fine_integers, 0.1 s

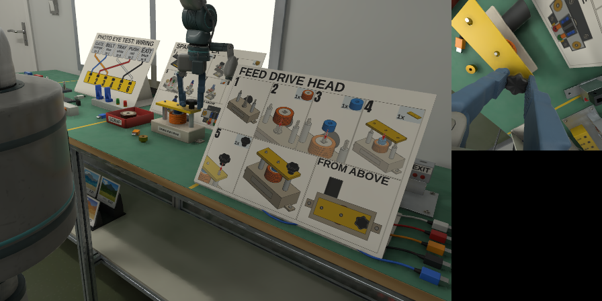R 617 1 114, 0 0 -100, 60 -80 0, 33. Base. Camera -149 -643 364, 77 53 -37, 59 -81 6
61727,52,11441,29771,9900,48,3292,0,0,0

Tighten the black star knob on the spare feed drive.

61507,-56,11605,30244,8489,6,2756,1,-2,3
